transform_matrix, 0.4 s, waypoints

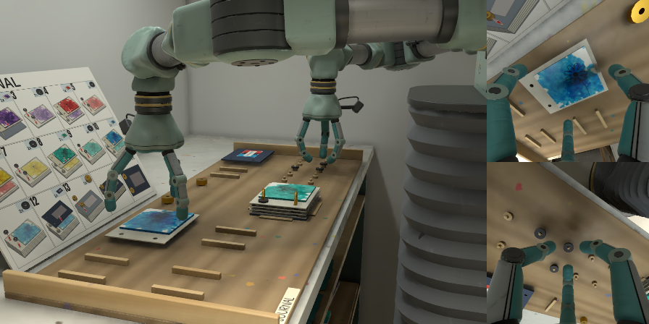R 412 -280 50, 0 0 -100, -1 100 0, 42, tips 0 -29 146, 25 14 146, -25 14 146. L 605 186 58, 0 2 -100, 0 -100 -2, 130, tips 0 73 147, 63 -36 147, -63 -36 147. Base. Camera 201 937 325, 31 -92 -23, -95 -32 0
right matrix: -1.000 -0.005 -0.001 0.412 -0.005 1.000 0.002 -0.280 0.001 0.002 -1.000 0.050; gripper: 0.042; thumb: 0.000 -0.029 0.146; index: 0.025 0.014 0.146; middle: -0.025 0.014 0.146
left matrix: 1.000 0.002 0.001 0.605 0.002 -1.000 0.022 0.186 0.002 -0.022 -1.000 0.058; gripper: 0.130; thumb: 0.000 0.073 0.147; index: 0.063 -0.036 0.147; middle: -0.063 -0.036 0.147
base: 0.000 0.000 0.000

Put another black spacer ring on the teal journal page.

right matrix: -1.000 -0.006 -0.002 0.413 -0.006 1.000 0.001 -0.279 0.002 0.001 -1.000 0.023; thumb: 0.000 -0.030 0.146; index: 0.024 0.014 0.146
left matrix: 1.000 0.002 0.001 0.605 0.002 -1.000 0.021 0.187 0.001 -0.021 -1.000 0.058; index: 0.063 -0.037 0.147
